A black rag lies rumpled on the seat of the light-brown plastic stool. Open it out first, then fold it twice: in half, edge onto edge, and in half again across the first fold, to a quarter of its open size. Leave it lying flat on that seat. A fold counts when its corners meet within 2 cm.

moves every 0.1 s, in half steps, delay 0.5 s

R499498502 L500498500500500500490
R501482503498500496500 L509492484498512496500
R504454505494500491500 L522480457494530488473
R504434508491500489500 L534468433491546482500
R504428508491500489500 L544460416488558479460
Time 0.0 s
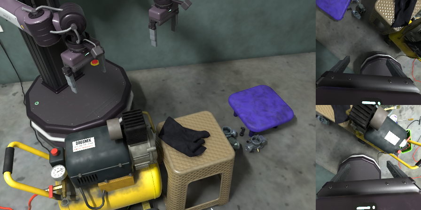C548 R440645409500600500439500421110e366591448 L501644466500600500438500421110e436592528

R504426508491500489500 L548454406487564476471
R504426508489500488500e483496510 L548452402485564475470
R506428509489500488500e477498501 L549452405487566476500
R504428508490500486500 L548450406490568479483
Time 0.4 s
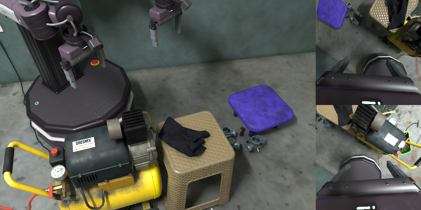C548 R441638410504600497438500421110e366590450 L504641459505600497427502432103e438592527

R504426508492500487500 L548450406498570482500
R506426509491500489500e495500497 L546452408509570487500
R505446506491500492500e484504474 L534464433510552492500
Re480506469 L515482471505524496500
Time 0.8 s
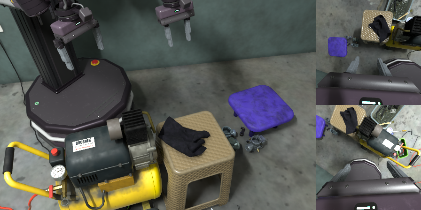C548 R442620412515598488439500421110e362589456 L516631436518596480403514479052e450591516

R497496501e482504473 L499496497
R498490503499500497500e485504473 L505490489502512497485
R501470506496500495500e491504474 L526474452509540494500
R504462505495500494500 L542460422516562491472
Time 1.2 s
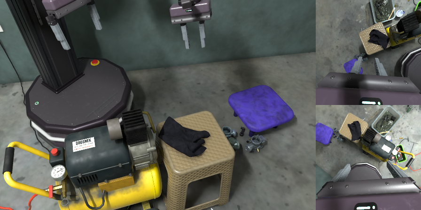C548 R444606413523596482438500421110e361588457 L526622418517595474406523524037e460587502

R502476501 L543454413517568490500
L538456424514564490483
L529462440510552492500
L520474460509536494500
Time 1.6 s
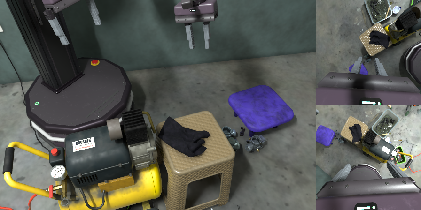C548 R444602414525595480438500421110e356589449 L529619412514596476413524543032e467581493

L510486482505518496500
hold
hold
hold
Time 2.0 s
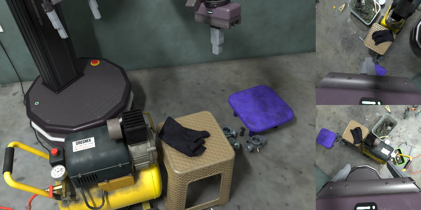C548 R444599414527594479438500421110e357590449 L537611396511597480441522578000e481565481

hold
hold
L497498505
hold
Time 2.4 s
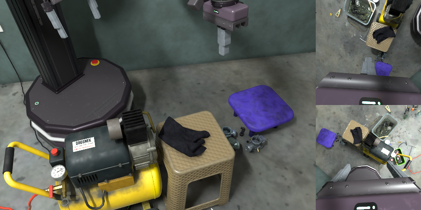C548 R444599414527594479439500421110e356590449 L539608392510598483451520585000e486554475

hold
hold
hold
R499504502 L499502502
R499512502e503514499 L499510502e501510498
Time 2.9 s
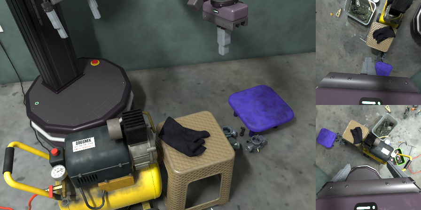C548 R444599414527594479438500421110e356589449 L539608393510598482451520585000e486554476

R499520502e504524501 L499518502e501522498
R499526502e506532502 L496526502e501528498
R499530502e504536501 L497530501e503530499
R499538502e503540499 L499538502e503536499
R499546502e499542497 L499546502e503538499
R500552500e496542495 L498552503e503538499
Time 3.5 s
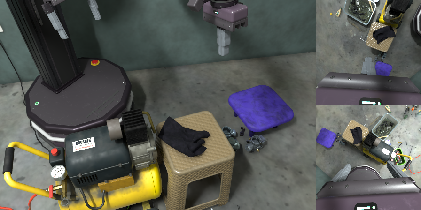C548 R444600414527594479439500421110e356590448 L539610393511598482451521585000e486556476

R500548500e498540496 L499546502e503538499
R499542502e501540498 L499540502e503536499
R499538502e502540501 L497536501e503536499
R499536502e505540503 L498534503e503536499
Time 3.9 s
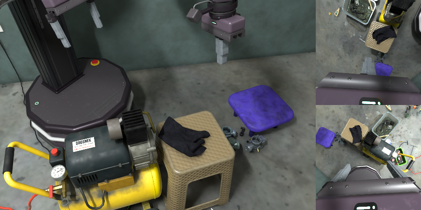C548 R444608414527594479439500421110e356598448 L539617393510598482451521585000e485563476

R499536502e503540502 L498536503e503536499
R499536502e504540501 L499536502e501536498
R499540502e503540499 L499538502e501536498
R499538502e503540499 L499538502e503536499
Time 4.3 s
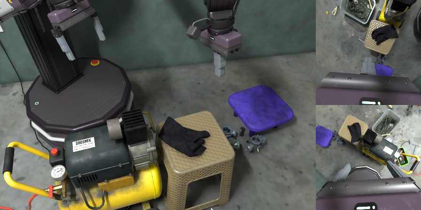C548 R444620414527594479438500421110e355609447 L539629393510598482451521585000e486575476

R499538502e504542501 L499536502e503536499
R500540500e504542501 L499538502e503536499
R500540500e504542501 L499538502e501536498
R499538502e503540502 L499538502e501538498
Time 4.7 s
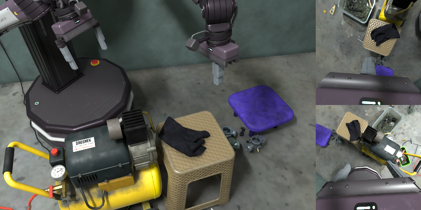C548 R444628414527594479438500421110e355618447 L539637393510598482451520585000e485583476

R499536502e503540502 L497536501e501536498
R499540502e501540498 L497540501e503536499
R499540502e503542499 L499538502e503536499
R499540502e502542501 L501540503e503538499
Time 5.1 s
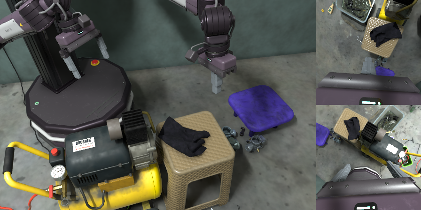C548 R444637414527594479438500421110e355627447 L539646393510598482451521585000e486592476

R499538502e503542502 L499538502e503538499
R500540500e504542501 L498540503e501540498
R500538500e504542501 L499536502e501538498
R499538502e503542502 L499536502e501538498
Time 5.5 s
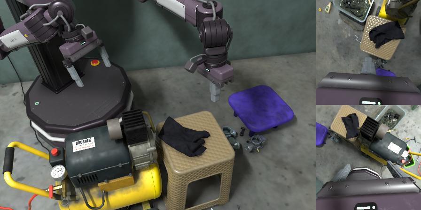C548 R444646414527594479438500421110e355636447 L539656393510598482451521585000e486601476

R499542502e502542501 L497540501e503538499
R499542502e502542501 L497542501e503538499
R500540500e503542499 L499540502e503538499
R500540500e503542499 L499538502e501538498
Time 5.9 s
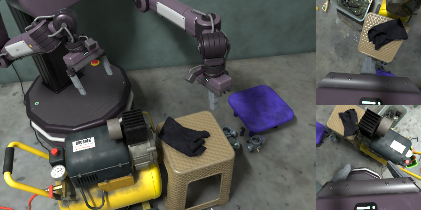C548 R444654414527594479439500421110e355643447 L539663393510598482451521585000e486608476

R499538502e502542501 L499538502e500538500
R499538502e503540502 L499538502e501538498
R499538502e502540501 L499538502e503538499
R500540500e502540501 L499538502e503538499
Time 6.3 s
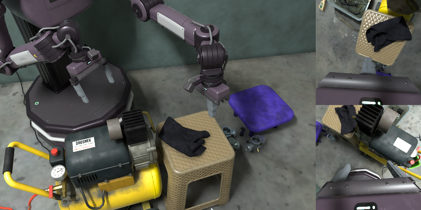C548 R444664414527594479438500421110e355654447 L539674393510598482451521585000e486619476

R500534500e505540503 L499532502e501538498
R499528502e510540507 L499526502e501536498
R499520502e508532506 L499520502e501528498
R500512500e506518502 L499510502e501514498
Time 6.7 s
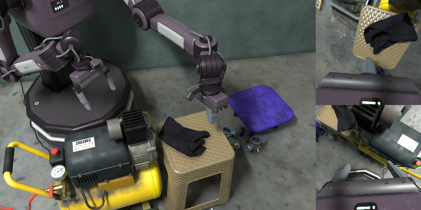C548 R444672414527594479439500421110e355661448 L539681393510598482451520585000e486626476

Re503506499 L497504501
hold
L499500502
hold
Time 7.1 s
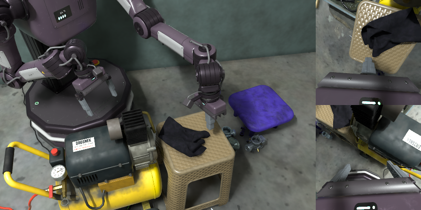C548 R444680414527594479439500421110e357671448 L539690393510598482451521585000e486636476

hold
R499500502 L497518505502500501500
L494538508503498502500
L495544511503498502500
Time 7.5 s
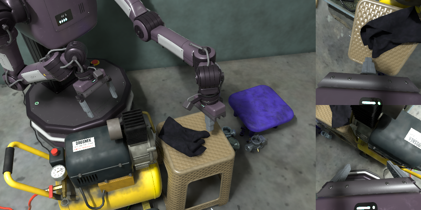C548 R444681414527594479438500421110e357672448 L539691393510598482451521585000e485637476

L496536509502500501500
L497520505
L499506502
hold
L499498502
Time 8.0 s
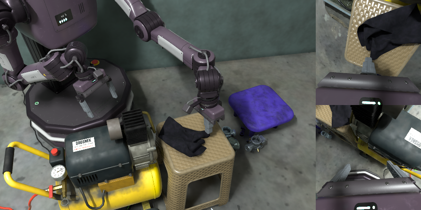C548 R444681414527594479439500421110e357672448 L538696394509598484450518585000e486637476

L499498502
L499502502
L499508502
L499510502
